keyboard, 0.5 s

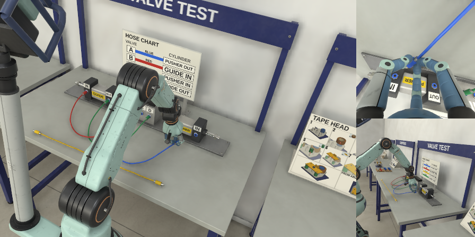R 90 951 1080, 21 96 19, -72 2 69, 7, tips 0 -15 149, 6 7 146, -7 8 146. Base. Camera 1032, 6 60 80, 99 -11 0

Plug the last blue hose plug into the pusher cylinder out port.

> a39 f3 w51 q15 x1
